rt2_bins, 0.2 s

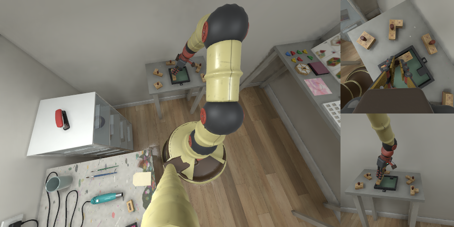R 616 -119 74, 25 28 -93, 76 -65 1, 14. Camera 29 168 817, 33 -14 -93, -39 -92 0

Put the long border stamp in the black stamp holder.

0 126 131 127 128 129 133 255
